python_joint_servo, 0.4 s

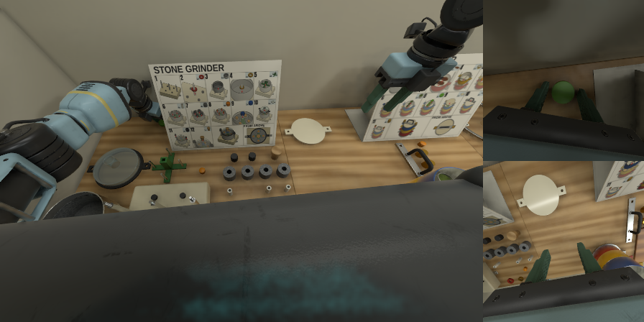R joints 134 70 -105 107 99 -94 39, 446 -396 257, 0 0 -100, -4 -100 0, 52. L joints 92 24 -84 38 83 -59 -8, 699 292 15, 27 -11 -96, -37 -93 0, 55. Torso joints 453. Base. Head -6 60. Camera 152 -7 551, 49 -5 -87, -10 -99 0
right.servo_j([2.339, 1.218, -1.836, 1.867, 1.733, -1.638, 0.675])
right.gripper.move(0.052)
left.servo_j([1.612, 0.422, -1.460, 0.671, 1.452, -1.034, -0.147])
left.gripper.move(0.055)
torso.move(0.453)
base.move(0.000, 0.000, 0.000)
head.move(-0.101, 1.051)

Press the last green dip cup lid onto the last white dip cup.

right.servo_j([2.339, 1.217, -1.836, 1.865, 1.733, -1.638, 0.674])
left.servo_j([1.611, 0.423, -1.462, 0.676, 1.448, -1.031, -0.141])
left.gripper.move(0.008)
head.move(-0.099, 1.050)
